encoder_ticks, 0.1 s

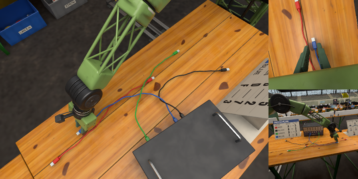R joints -2 76 50 1 30 -2, 1244 42 31, 43 2 -90, 5 -100 0, 25. Torso joints 830. Base. Camera 1148 318 726, -25 -34 -91, -75 66 -4
2026,2907,2614,2058,2384,2030,25,830,0,0,2048

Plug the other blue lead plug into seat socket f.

2026,2918,2600,2058,2387,2028,25,830,0,0,2048
